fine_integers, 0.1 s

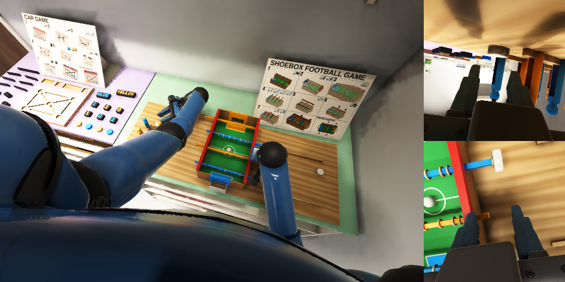R 429 -81 112, 37 -1 -93, -2 -100 0, 44. L 530 396 52, -43 76 -48, -87 -49 0, 37. Base. Camera 93 18 794, 46 13 -88, 28 -96 0
42916,-8127,11187,30814,-337,5997,4375,53026,39620,5209,-20137,11867,11929,3700,0,0,0

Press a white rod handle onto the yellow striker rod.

42925,-8132,11171,30816,-338,5992,4375,52890,39744,4955,-20171,11881,11906,3700,11,16,1
